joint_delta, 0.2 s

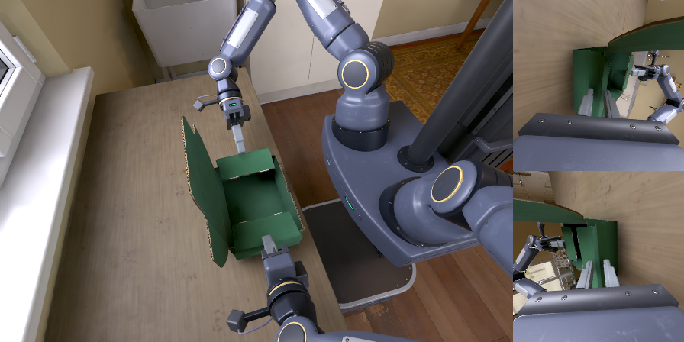R joints 55 45 49 109 7 47 -18, 418 -135 79, 0 85 -53, 0 -53 -85, 19. L joints 51 41 40 109 16 50 -27, 417 144 80, 1 -85 -52, 0 -52 85, 19. Torso joints 479. Base. Camera 460 332 612, -10 -58 -81, -97 24 -5

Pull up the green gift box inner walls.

R499501499498499500500511 L498500499501499498502511 B500500500
